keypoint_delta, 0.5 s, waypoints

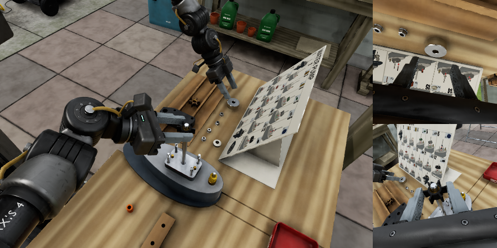R 13 414 324, 85 43 32, 35 0 -94, 41. L 200 601 661, 54 78 -31, 50 0 87, 58. Base. Camera 1468, 4 77 63, 100 -5 0

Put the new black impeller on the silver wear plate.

R501643500503501491496501510 L500500500502500504498500496 B500500500
